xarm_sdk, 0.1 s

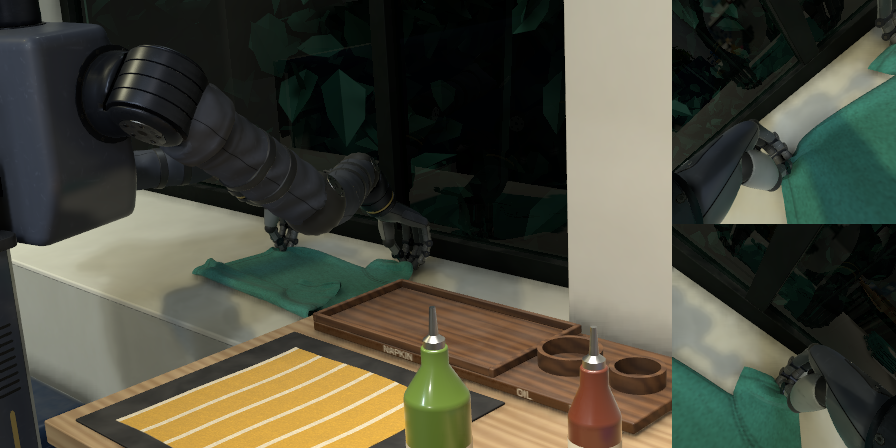R 721 -159 14, 1 0 -100, 97 -24 1, 0, tips 15 53 118, 21 57 124, 4 55 123, -12 54 122, -28 56 109. L 721 114 14, 2 -1 -100, -97 24 -2, 0, tips 16 -45 121, 20 -59 125, 3 -55 124, -12 -53 121, -28 -55 109. Base. Camera -938 -1202 652, 78 56 -27, 56 -82 -7
right.set_servo_cartesian([721.4, -158.7, 13.6, 179.5, -0.4, 75.9])
right.set_gripper_position(0)
right.move_thumb(14.9, 53.0, 117.7)
right.move_index(20.9, 56.6, 124.4)
right.move_middle(4.4, 54.6, 123.2)
right.move_ring(-12.4, 54.2, 121.8)
right.move_little(-27.5, 56.5, 109.1)
left.set_servo_cartesian([721.2, 114.0, 14.0, -178.9, -0.3, -104.1])
left.set_gripper_position(0)
left.move_thumb(15.9, -44.9, 121.2)
left.move_index(20.0, -59.2, 124.9)
left.move_middle(3.5, -55.1, 123.8)
left.move_ring(-12.3, -53.1, 121.4)
left.move_little(-27.6, -55.2, 109.2)
base.move(0.0, 0.0, 0.0)

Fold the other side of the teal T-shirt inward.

right.set_servo_cartesian([718.9, -158.1, 8.8, 179.9, -0.2, 75.9])
right.move_thumb(18.8, 68.1, 109.6)
right.move_index(19.9, 41.1, 117.7)
right.move_middle(4.6, 49.3, 121.4)
right.move_ring(-12.4, 53.7, 121.8)
right.move_little(-27.5, 55.0, 109.1)
left.set_servo_cartesian([717.4, 117.1, 5.7, -179.8, 0.0, -104.0])
left.move_thumb(19.0, -68.5, 108.2)
left.move_index(20.2, -39.9, 117.8)
left.move_middle(4.6, -48.3, 120.9)
left.move_ring(-12.3, -53.0, 121.4)
left.move_little(-27.5, -55.1, 109.2)
base.move(0.2, 0.0, 0.0)
